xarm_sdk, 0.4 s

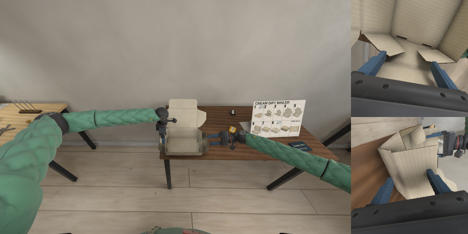R 655 -246 102, 14 93 -35, 0 36 93, 75. L 692 84 106, 0 0 -100, -100 -6 0, 100. Base. Head 0 41. Camera 147 -3 778, 75 0 -67, 0 -100 0
right.set_servo_cartesian([655.0, -245.5, 102.5, 110.7, 2.8, 172.4])
right.set_gripper_position(581)
left.set_servo_cartesian([691.7, 83.9, 105.6, -179.9, 0.2, -86.5])
left.set_gripper_position(776)
base.move(0.0, 0.0, 0.0)
head.move(0.0, 41.3)

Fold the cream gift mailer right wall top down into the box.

right.set_servo_cartesian([654.4, -231.4, 105.1, 110.9, 2.8, 172.4])
left.set_servo_cartesian([686.9, 83.0, 99.2, -180.1, 0.0, -87.1])
left.set_gripper_position(631)
